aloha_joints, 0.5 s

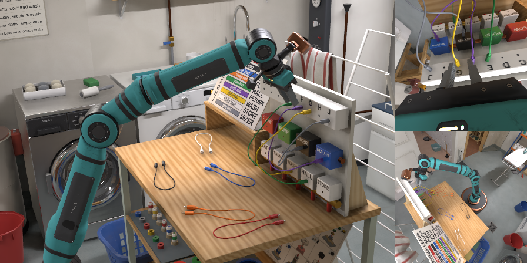R joints 35 16 53 14 83 -27, 759 -419 379, 51 -6 -86, 11 99 0, 29. Camera -379 -1627 932, 50 78 -37, 83 -56 -4
[0.608, 0.285, 0.923, 0.249, 1.449, -0.469, 0.27]

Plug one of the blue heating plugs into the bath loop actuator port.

[0.534, 0.118, 1.241, 0.406, 1.408, -0.831, 0.27]
